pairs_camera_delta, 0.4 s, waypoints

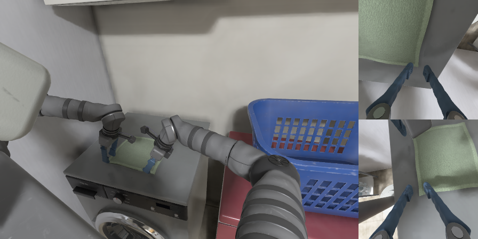R -128 198 768, -43 67 60, 31 -52 80, 32. L -325 171 829, -28 75 60, -31 52 -80, 30. Camera 620, -5 -85 -53

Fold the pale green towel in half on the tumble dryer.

R: position x=+1 y=+29 z=+19 grip=-10 | L: position x=+10 y=+26 z=+22 rotation rx=+0.0 ry=+0.0 rz=+0.0 grip=-9
